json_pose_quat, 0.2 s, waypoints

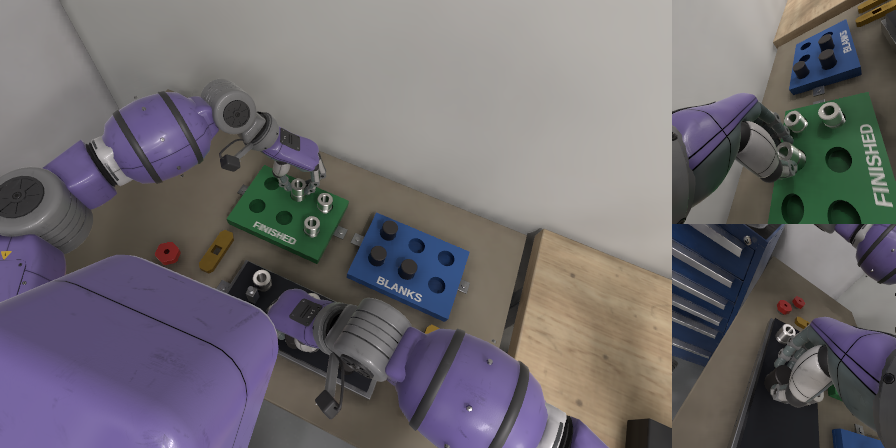R 390 0 65, 0 0 -100, 17 98 0, 23, tips 15 27 124, 24 64 125, 6 66 125, -10 42 56. L 654 127 54, 0 0 -100, -47 88 0, 22, tips 15 -27 124, 24 -63 126, 6 -65 125, -10 -43 55. Camera 262 -84 709, 46 15 -87, 42 -91 7
{"right": {"position": [0.390, 0.000, 0.065], "rotation": [0.000, -0.088, -0.996, -0.002], "gripper": 0.023, "thumb": [0.015, 0.027, 0.124], "index": [0.024, 0.064, 0.125], "middle": [0.006, 0.066, 0.125], "ring": [-0.010, 0.042, 0.056]}, "left": {"position": [0.654, 0.127, 0.054], "rotation": [0.001, -0.241, 0.971, -0.001], "gripper": 0.022, "thumb": [0.015, -0.027, 0.124], "index": [0.024, -0.063, 0.126], "middle": [0.006, -0.065, 0.125], "ring": [-0.010, -0.043, 0.055]}}

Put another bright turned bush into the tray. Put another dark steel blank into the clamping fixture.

{"right": {"position": [0.390, 0.000, 0.064], "rotation": [0.000, -0.088, -0.996, -0.003], "gripper": 0.008, "thumb": [0.016, 0.040, 0.121], "index": [0.023, 0.058, 0.124], "middle": [0.006, 0.060, 0.123]}, "left": {"position": [0.654, 0.127, 0.055], "gripper": 0.008, "thumb": [0.016, -0.041, 0.120], "index": [0.022, -0.056, 0.124], "middle": [0.006, -0.058, 0.122], "ring": [-0.010, -0.043, 0.056]}}
